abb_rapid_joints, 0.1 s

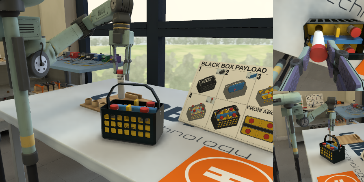R joints -15 111 66 119 55 95 -130, 432 -294 258, -10 -3 -99, 31 -95 0, 31. Torso joints 616. Base. Camera -305 -938 414, 77 59 -24, 61 -79 -1
MoveAbsJ [-14.8,111.1,65.9,118.7,55.0,95.5,-129.7], vmax, fine, tool0;
g_MoveTo 30.9;
Set_torso [615.5];
Set_base [0.0,0.0,0.0];

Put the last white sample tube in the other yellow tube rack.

MoveAbsJ [-15.1,110.5,66.9,119.7,55.9,94.6,-129.6], vmax, fine, tool0;
g_MoveTo 22.6;
Set_base [-0.1,-0.1,0.0];
